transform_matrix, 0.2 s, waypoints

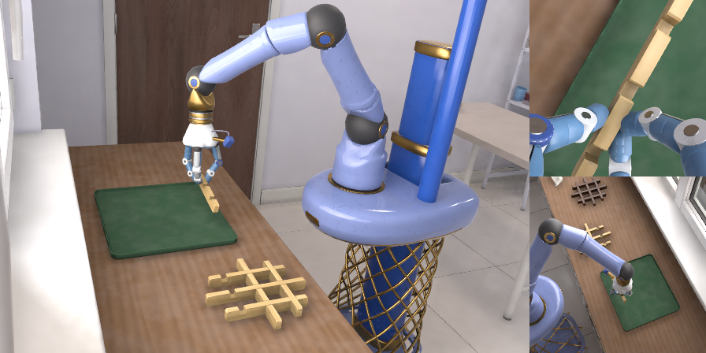R 473 -135 881, 1 11 -99, 100 -8 0, 8, tips 0 -16 146, 7 6 143, -7 6 143. Base. Camera 998 979 1436, -50 -77 -40, -86 51 10
matrix: 0.085 0.996 0.006 0.473 0.991 -0.085 0.108 -0.135 0.108 -0.003 -0.994 0.881; gripper: 0.008; thumb: 0.000 -0.016 0.146; index: 0.007 0.006 0.143; middle: -0.007 0.006 0.143
base: 0.000 0.000 0.000

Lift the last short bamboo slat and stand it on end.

matrix: 0.095 0.995 -0.012 0.476 0.994 -0.095 -0.055 -0.118 -0.056 -0.007 -0.998 0.896; gripper: 0.000; thumb: 0.000 -0.003 0.140; index: 0.007 -0.004 0.141; middle: -0.006 -0.004 0.140
